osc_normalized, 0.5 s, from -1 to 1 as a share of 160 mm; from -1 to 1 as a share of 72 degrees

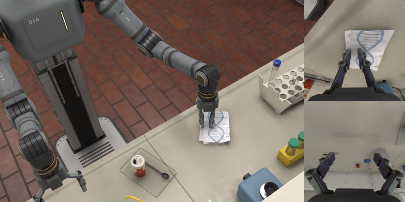R 642 -217 1066, 27 0 -96, 0 100 0, 106. L 580 359 915, 15 -10 -98, 57 82 1, 19. Camera 1173 -160 2029, -56 28 -78, 53 84 -8

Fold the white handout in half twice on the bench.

[0.000, 0.000, 0.000, 0.000, 0.000, 0.000, -1.00, 0.002, 0.005, 0.000, -0.001, 0.000, 0.232, 0.63]
